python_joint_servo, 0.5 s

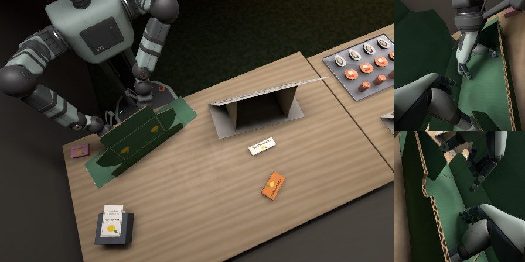R joints 123 14 3 116 -20 21 -52, 474 -147 792, 3 2 -100, 80 60 4, 81, tips 13 -12 102, 18 89 104, 3 90 105, -10 90 103. L joints 120 4 46 109 24 16 -29, 466 -44 849, 0 0 -100, -77 63 0, 60, tips 12 10 104, 13 -89 104, 5 -37 62, -9 -34 56. Torso joints 679. Base. Camera 928 -10 1732, -33 15 -93, 54 84 -6
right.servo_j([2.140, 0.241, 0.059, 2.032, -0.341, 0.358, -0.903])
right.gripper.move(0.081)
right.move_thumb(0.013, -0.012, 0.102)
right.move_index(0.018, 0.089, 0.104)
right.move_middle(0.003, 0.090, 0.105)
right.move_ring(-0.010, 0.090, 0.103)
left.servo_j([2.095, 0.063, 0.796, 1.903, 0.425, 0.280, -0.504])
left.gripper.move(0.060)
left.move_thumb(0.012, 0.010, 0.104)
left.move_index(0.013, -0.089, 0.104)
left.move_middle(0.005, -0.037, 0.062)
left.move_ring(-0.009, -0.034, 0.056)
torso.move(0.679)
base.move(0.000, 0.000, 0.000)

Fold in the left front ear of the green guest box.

right.servo_j([2.116, 0.249, 0.058, 2.022, -0.354, 0.369, -0.920])
right.gripper.move(0.074)
right.move_thumb(0.012, -0.006, 0.103)
right.move_index(0.018, 0.088, 0.104)
right.move_middle(0.003, 0.085, 0.106)
right.move_ring(-0.010, 0.089, 0.103)
left.servo_j([2.095, 0.062, 0.797, 1.899, 0.426, 0.278, -0.503])
left.gripper.move(0.059)
left.move_thumb(0.014, 0.010, 0.103)
left.move_middle(0.005, -0.036, 0.062)
